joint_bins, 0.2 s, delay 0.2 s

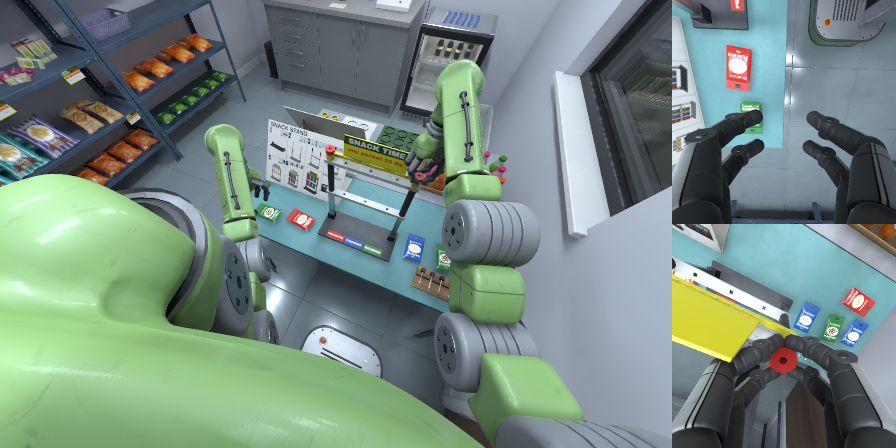R joints -19 41 64 1 51 -136 133, 617 -12 416, -1 0 -100, 45 -89 0, 0, tips 19 -7 145, 18 8 145, -18 10 146, -18 -11 146. L joints 40 -16 79 49 59 -146 19, 405 463 288, 0 0 -100, -100 0 0, 45, tips 18 31 146, 18 -30 146, -18 -30 146, -18 30 146. Torso joints 830. Base. Camera 97 29 911, 47 21 -86, 40 -92 0

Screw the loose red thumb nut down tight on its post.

128 128 127 128 128 128 128 45 128 122 129 128 135 130 128 135 130 128 121 130 128 128 128 128 128 128 128 91 128 128 128 128 128 128 128 128 128 128 128 128 128 128 128 128
